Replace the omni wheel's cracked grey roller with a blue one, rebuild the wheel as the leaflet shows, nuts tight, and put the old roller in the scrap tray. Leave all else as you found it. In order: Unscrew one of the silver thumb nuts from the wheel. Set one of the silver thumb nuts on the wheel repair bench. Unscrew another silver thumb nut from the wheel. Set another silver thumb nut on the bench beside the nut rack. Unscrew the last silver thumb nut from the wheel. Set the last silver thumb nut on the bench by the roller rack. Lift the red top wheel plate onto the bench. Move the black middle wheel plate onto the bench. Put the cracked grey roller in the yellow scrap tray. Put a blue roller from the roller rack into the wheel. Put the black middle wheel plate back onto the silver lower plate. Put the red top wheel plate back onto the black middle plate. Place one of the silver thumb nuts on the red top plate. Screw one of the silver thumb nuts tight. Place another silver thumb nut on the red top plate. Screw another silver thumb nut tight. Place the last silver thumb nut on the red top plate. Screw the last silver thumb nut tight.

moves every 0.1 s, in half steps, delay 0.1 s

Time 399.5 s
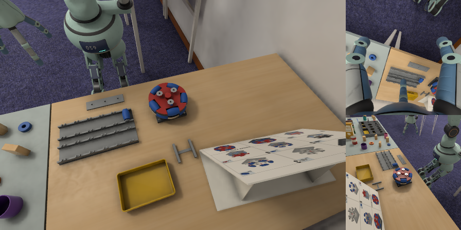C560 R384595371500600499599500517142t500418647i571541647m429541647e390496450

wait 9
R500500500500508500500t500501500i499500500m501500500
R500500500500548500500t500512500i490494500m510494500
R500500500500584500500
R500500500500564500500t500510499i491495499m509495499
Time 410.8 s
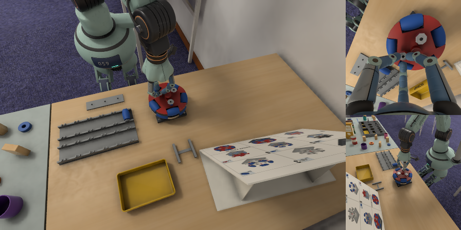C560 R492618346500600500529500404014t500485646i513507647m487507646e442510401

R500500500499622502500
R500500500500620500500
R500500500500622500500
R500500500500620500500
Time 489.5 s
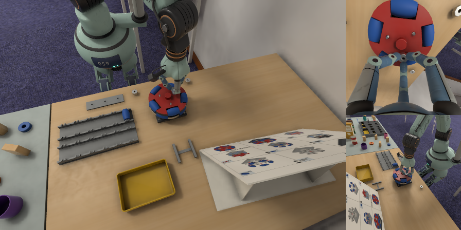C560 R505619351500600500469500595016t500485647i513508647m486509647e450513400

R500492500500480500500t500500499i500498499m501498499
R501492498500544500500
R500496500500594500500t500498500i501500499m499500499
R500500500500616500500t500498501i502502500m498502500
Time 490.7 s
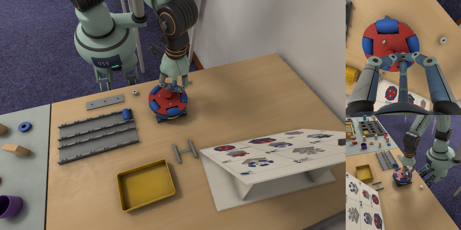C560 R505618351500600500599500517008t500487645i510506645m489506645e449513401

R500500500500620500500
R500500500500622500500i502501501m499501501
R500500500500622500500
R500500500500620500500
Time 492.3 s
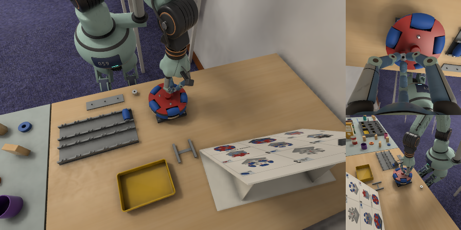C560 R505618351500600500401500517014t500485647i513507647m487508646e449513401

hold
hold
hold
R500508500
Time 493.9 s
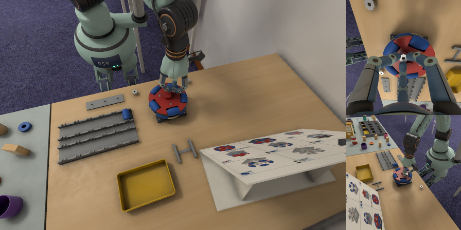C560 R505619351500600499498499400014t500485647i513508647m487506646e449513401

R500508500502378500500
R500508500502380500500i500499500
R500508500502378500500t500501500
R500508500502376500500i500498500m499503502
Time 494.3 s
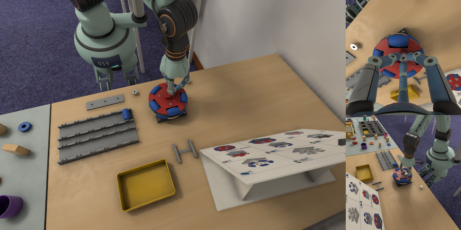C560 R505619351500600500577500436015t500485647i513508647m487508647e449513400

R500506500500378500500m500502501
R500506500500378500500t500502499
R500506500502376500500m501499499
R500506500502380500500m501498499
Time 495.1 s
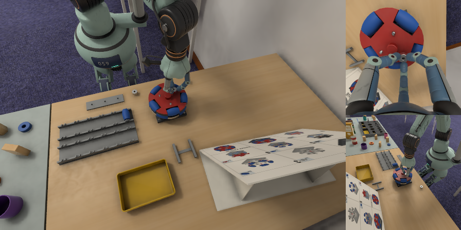C560 R505619351500600500535500594016t500485647i513509646m486510648e449513400

R500506500501378498500m503496499
R500506500500378500500i502496500m503496498
R500504500500386500500
R500498498500426500500
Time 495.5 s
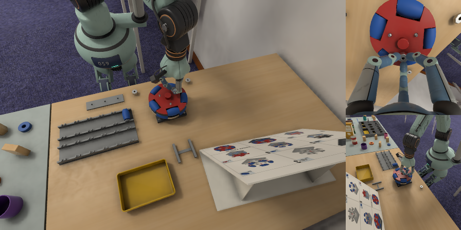C560 R505619351500600500459500591016t500484647i513508647m486509647e449513400

R500492498500480500500t500501499i503497500m501498498
R500492500500544500500i503499500
R500496500500594500500t500498500i501502500m499500499
R500498500500616500500i499503500m498502501
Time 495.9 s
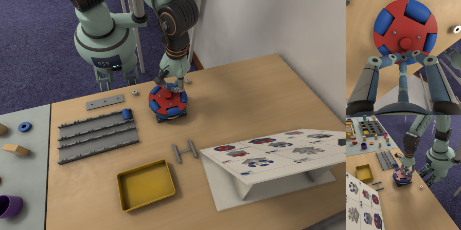C560 R505618351500600500462500593014t500485646i516505647m488506645e449513401

R500500500498618500500t500498501
R500500500498620500500
R500500500500620500500i498500499
R500500500500620502500t500505498i493496497m506497498
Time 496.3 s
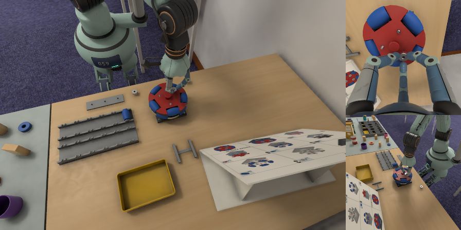C560 R505617351500600499548500587018t500483647i515508647m486508646e449512401

R500500500500620502500t500501500i499500500m501500500
R502500500500620500500t500506497i493496496m507496496
R500500500500620500500t500499501i502501501m498501501
R500500500500620500500
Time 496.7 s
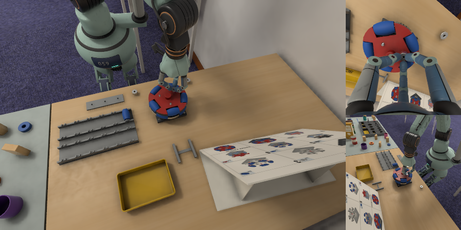C560 R505617351500600500599500517008t500487645i510506644m490506644e449512401

R500500500500620502500
R500500500500620502500
R500502500498620500500
R500500500498622500500
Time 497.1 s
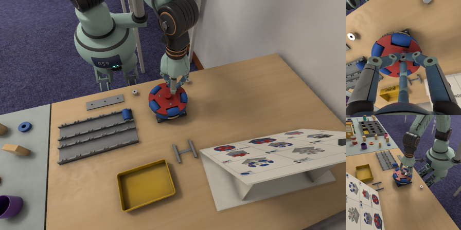C560 R505617351500600500575500434014t500485647i513507646m487508646e449513401

R500500500500622500500
R500500500500622500500
R500500500500620500500
R500500500500618500500
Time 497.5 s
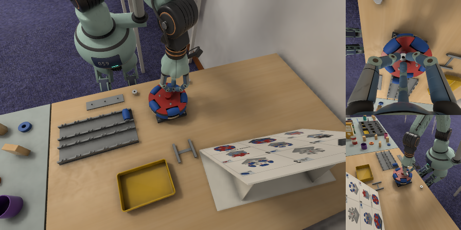C560 R505617351500600500483500401014t500485647i513507646m487508646e449512401

R500500500500622502500
R500500500499620502500
R500500500498620500500
R500500500498622500500
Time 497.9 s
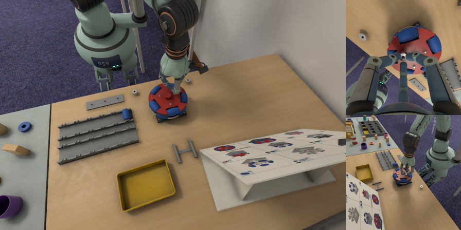C560 R505618351500600500412500452014t500485647i513507646m487508646e449512401

R500500500500622500500
R500500500500620500500
R500500500500610502500
R500500500500570502500
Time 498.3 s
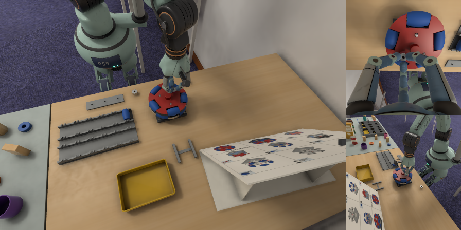C560 R505617351500600500407500537014t500485647i513507646m487508646e449512401

R500500500500526500500
hold
hold
R500508500
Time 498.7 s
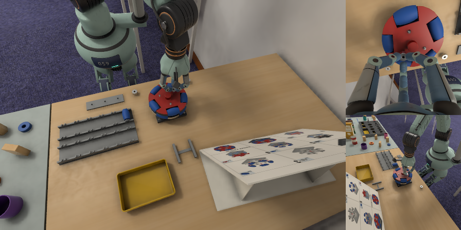C560 R505617351500600500412500547014t500485647i513507646m487508646e449512401

R500514500500492500500
R500512500500450500500
R500506500500406500500
R500506500500384500500
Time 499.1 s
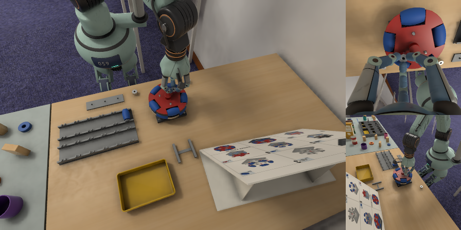C560 R505619351500600500403500524014t500485647i513508646m487507646e449513400

R500506500500380500500
R498506500500378500500
R498506500502378500500i500499501m501502501
R500506500502376500500t500501500
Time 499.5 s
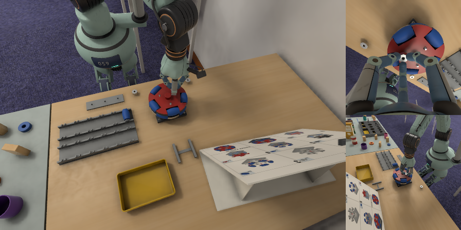C560 R505619351500600499420500440015t500484647i513508646m486507646e449513401

R500506500502378500500
R500506500500380500500
R498506500500378500500i501499500m502500500
R498506500502376500500
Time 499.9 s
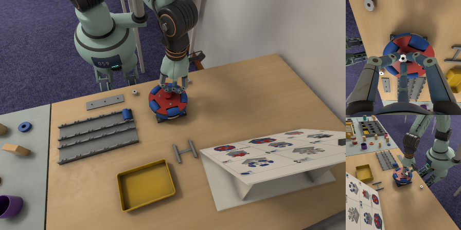C560 R505619351500600499497499400015t500484647i512508647m486508647e449513401

R498506500502376500500t500502499
R500506500502378500500i501498500
R500506500500378500500m501499500
R500506500500376500500
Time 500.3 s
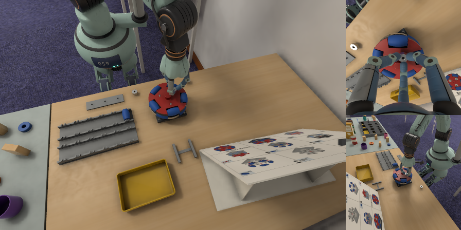C560 R505619351500600500577500436015t500484647i513508647m487509647e449513401

R499504502500380500500
R498506500502378500500t500502499m501498499
R500506500502376500500
R500504500500380500500i500498500
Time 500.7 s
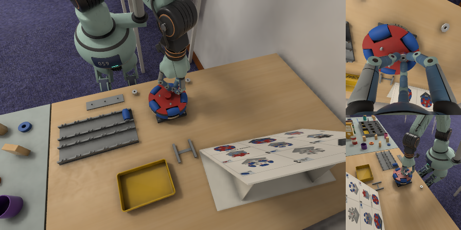C560 R505619351501600500598499521015t500484647i513508647m487509647e449513401

R498504500500378500500
R498504500500376500500t500503500m501498499
R498506500500376500500
R500504500500380500500m502497499
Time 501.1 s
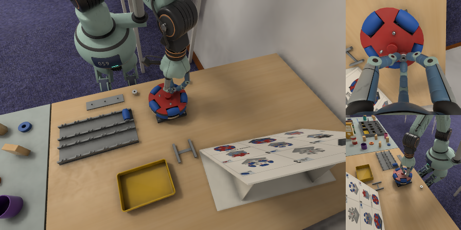C560 R505619351500600500544500590015t500485647i513508647m487509647e449513400

R500504500500380500500i500497500
R500506500500376500500t500502499
R498504500500386500500t500497499i505500500m497500499
R500498500500430500500t500492499i509502500m493502499
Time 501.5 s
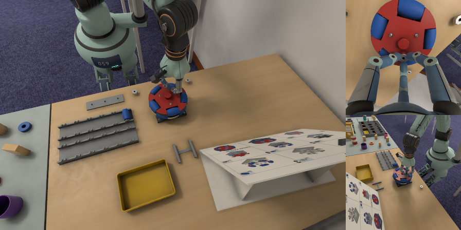C560 R505619351500600500458500591015t500485647i513508647m487508647e449513401

R500492500t500492499i509503499m492503499
R500492500500512500500t500494500i505503500m495503500
R500496500500534500500t500498500i500502500m498502501
R500500500500544500500
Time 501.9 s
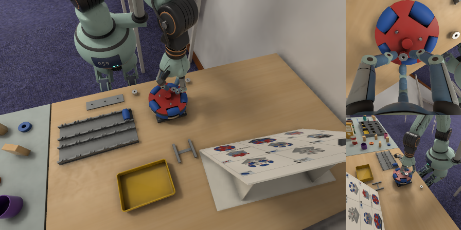C560 R505617351500600500451500587031t500477646i521511647m480511646e449512401

R500502500500542500500
R500512500500526500500
R500522500t500504500i496498500m505498500
R500516500
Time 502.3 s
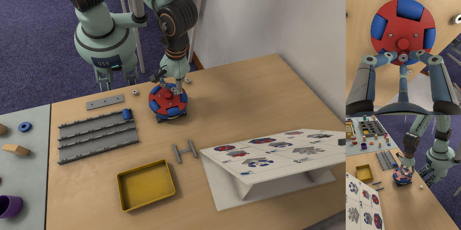C560 R505619351500600500470500595031t500477646i520511647m480511647e449513401

Rt500504501i496498500m505498500
Rt500504501i496498500m505497500
R500500500t500504500i496498500m505497500
Rt500501500i495497500m500500499
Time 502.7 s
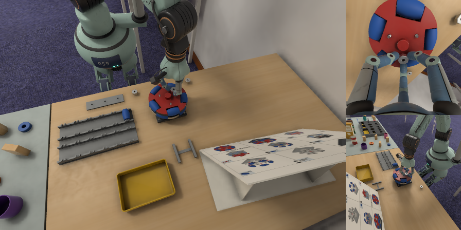C560 R505620351500600500469500595020t500482647i516509647m485509648e450513400

Rt500506497i493496496m508495495
Rt500512494i486492491m515491491
Rt500513494i486492491m516491491
R500494500
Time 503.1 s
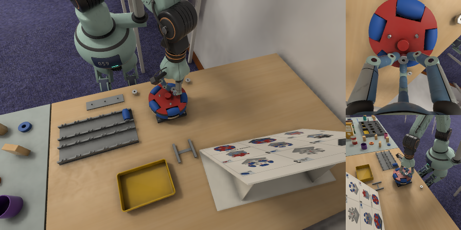C560 R505621351500600500469500595018t500483646i514508646m485508646e450513400

R500488500
R500490500t500511495m515492492
hold
hold
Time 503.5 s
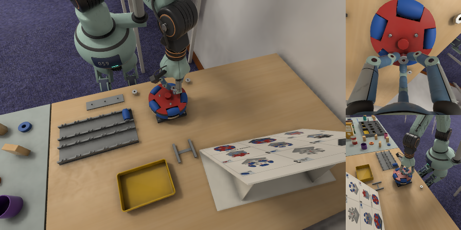C560 R505619351500600500469500595018t500483646i514508646m485508646e449513401

R488480476500518500500
R475460450500538500500
R465466424500558500500
R458486407500572500500
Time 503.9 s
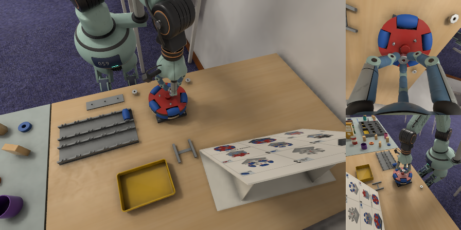C560 R502613344500600500488500599018t500483646i514508646m485508646e447513400

R456504398500582502500t500512495i485491492m516493492
R455518400500582502500t500514493i484490490m518492490
R456536406498584500500t500515493i482489489m520490489
R460552415498580500500t500516492i480488487m521489488
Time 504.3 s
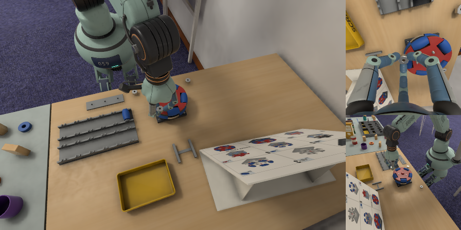C560 R492615322500600501546499589017t500484646i515508646m486508646e446520390

R472570437498568500500
R485582463498550500500m520490488
R492582483498532500500
R497570497498516500500
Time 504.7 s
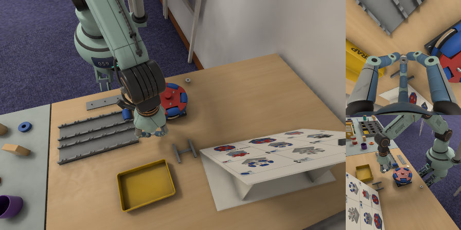C560 R487631310500600500581500559017t500484646i515508646m486508646e447531379

R500548500
R500524502t500502499i494497497m505498498
Rt500494503i504503504m495503504
R500516502t500490504i510507506m490505505
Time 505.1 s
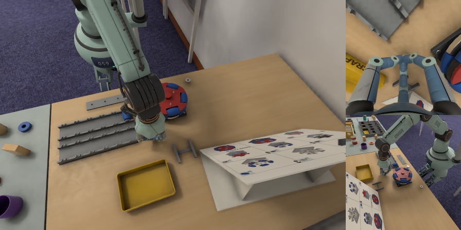C560 R487637310500600499583500555000t500490643i506502641m495503641e448535377

Rt500487503i514509505m486508505
Ri514509506
hold
Ri514509507m486507507
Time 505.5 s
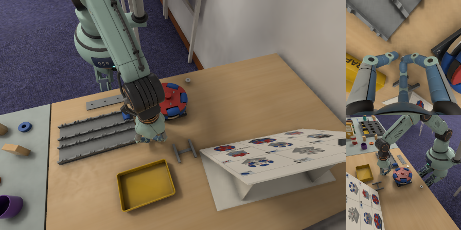C560 R487638310500600499583500555010t500478646i508504640m492505640e448535377

Ri516510508m484508508
Ri519511508m482509508
Ri521512509m480510509
Ri523513509m479511509
Ri524514509m478512509
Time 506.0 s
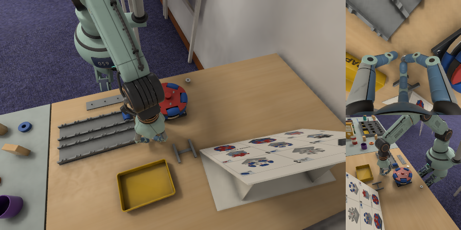C560 R487637310500600499583500555016t500478646i511506641m489506642e448535377

Ri525514509m477512509
R503516503i525514509m476513509
R503504503i518509506m480510506
R500468502500500500500t500498500i495497498m502499498
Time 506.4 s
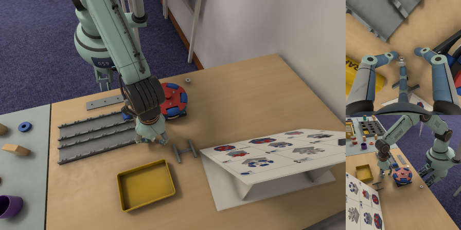C560 R487639310500600500583500555048t500478646i533519651m469517650e448536376

R499444502500508500500i488493496m510495496
R501430504500518500500m511495497
R508422515500544500500i494497498
R514422532500572502500m503498499
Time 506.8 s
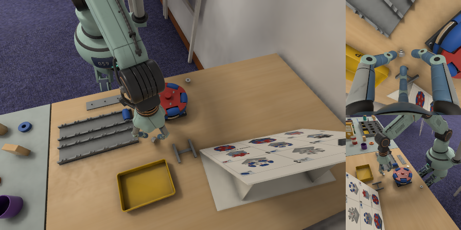C560 R487626311500600499589500546037t500476646i524514647m476514647e447531379

R519436551502590501500
R524454562500600500500
R527470567500602500500
R528480571500602502500
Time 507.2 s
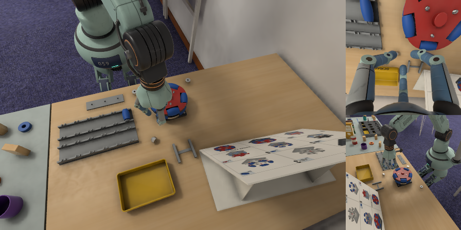C560 R491614322500600499598500480035t500476646i523513647m478512647e445521388

R529490575502602501500
R529500575502600500500
R528516571500594500500
R524528562500582500500
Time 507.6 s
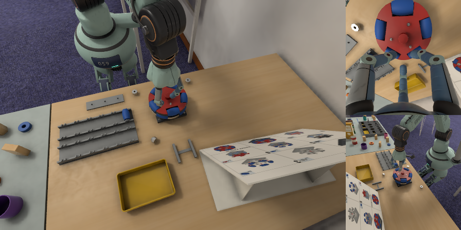C560 R498613338500600499558500418035t500476646i523513647m478512647e446514396

R513520536502548500500
R503508514502518500500
R500502502
hold
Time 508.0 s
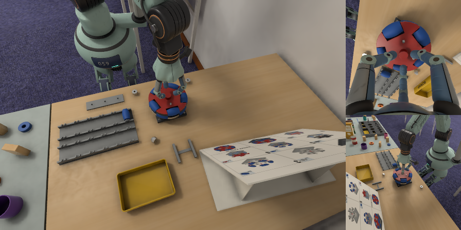C560 R500616345500600500531500405035t500476646i523513647m478512647e447512399

R500504500
R500518498
R499530496
R501526498
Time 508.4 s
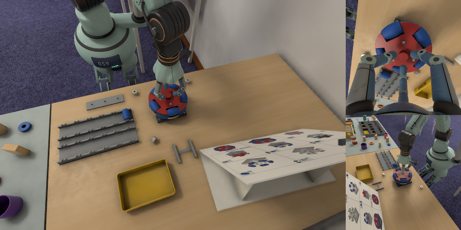C560 R500619345500600500531500405035t500476646i523513647m478512647e447513399

R502514500t500504501i495497500m504498500
R500506500
Rt500504500i495497500m504498500
Rt500506500i495497500m505498500
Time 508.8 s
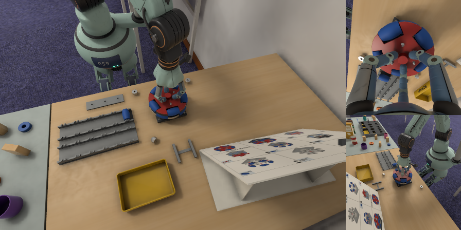C560 R500622345500600500531500405027t500479647i519511647m481511647e448514397

Rt500506500i495497500m504498500
Rt500500499i495497500m504497500
Rt500506497i493496496m507496496
Rt500518491i478487486m521487487
Rt500529483i467481473m533481474
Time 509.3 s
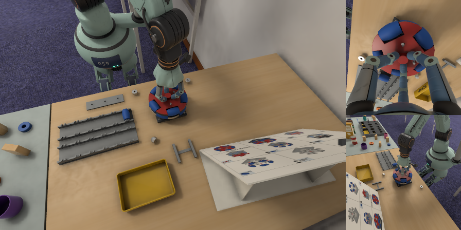C560 R500622345500600500531500405021t500481647i515509648m484509647e448514397

Rt500531480i464480469m536480470
R500498500i465480469
R500494500t500529481
R500486500
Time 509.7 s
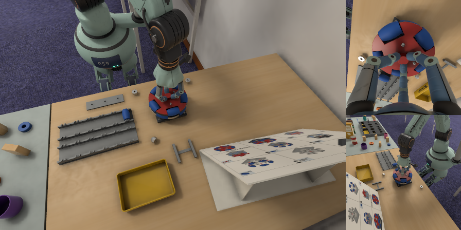C560 R500622345500600500531500405017t500484646i514508646m485509646e448514397

R500476500m535479470
R500472500
R500480500
hold
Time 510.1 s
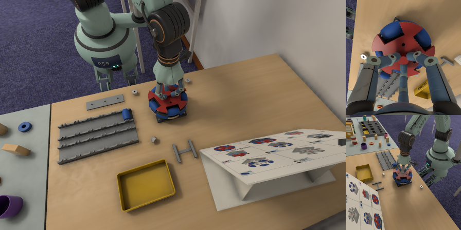C560 R500618345500600500531500405017t500484646i514508646m485509646e447513399

hold
R500500500
R504496499
R525476494
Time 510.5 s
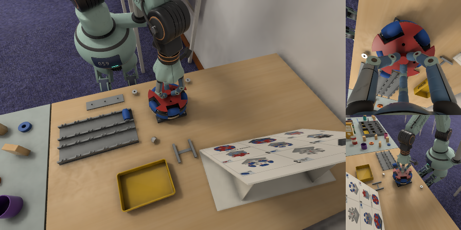C560 R500617345500600500531500405017t500484646i514508646m485509646e447513399

R551460489
R581464484
R602480481
R610498477
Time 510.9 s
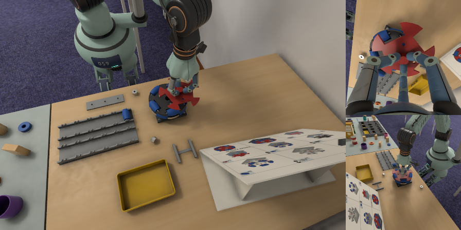C560 R513610342500600500531500405017t500484646i514508646m485509646e452516398

R610514477498500499500
R600536479
R589558484
R557580490
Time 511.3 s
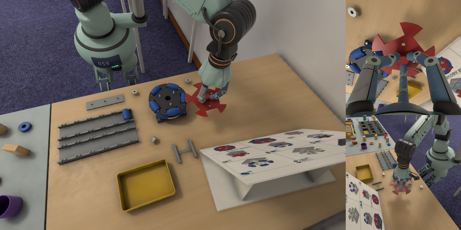C560 R536615338500600500531500405017t500484646i514508646m485509646e468533392

R525590494
R506586499
R500574500
R500548500t500528482m536480469
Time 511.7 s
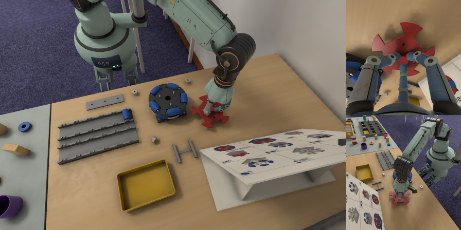C560 R541633337500600500531500405017t500484646i514508646m485509646e476547389

R500526500t500522488i472484479m529484479
Rt500508497i489494495m511494495
Rt500499500i501500500m499500500
Rt500497500i502501500m497501500
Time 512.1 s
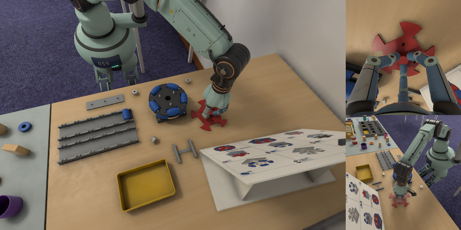C560 R542638337500600499531499405018t500483646i515509647m485509647e476550388

Rt500495499i504502499m496502499
Rt500492500i507504500m494503500
Ri507504499
Ri504502500
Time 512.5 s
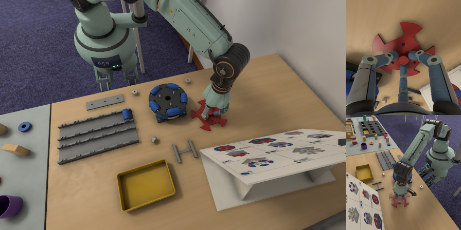C560 R542638337500600499531499405031t500476646i520512646m480512646e476550388

hold
hold
R500486500
R498468499t500493500i506503500m494503500
R489444499t500482500i516509500m484509500
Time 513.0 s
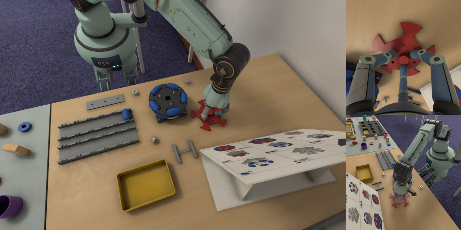C560 R542636337500600499531499405036t500474646i523513646m477513647e476548389

R475428498498500500500t500479500i518511500m482510500
R443422496498500499500m486508500
R414430493498500499500
R391446492496500499500t500498500
